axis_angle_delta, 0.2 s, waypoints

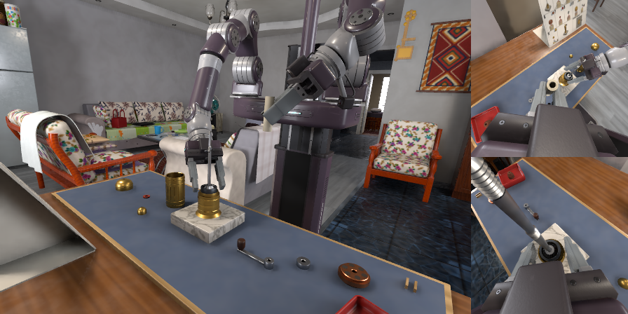R 470 13 120, 38 59 -71, 84 -54 0, 58. L 469 175 309, 45 -55 -70, -78 -63 0, 17. Base. Camera 894 413 344, -78 -58 -25, -61 79 5

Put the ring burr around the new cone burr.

right position: -1.1 -1.6 1.0; gripper: 7.4
left position: 0.0 -1.9 0.0; rotation: -0.08 0.05 -1.00 1.0; gripper: 1.2
base: 0.0 0.0 0.0
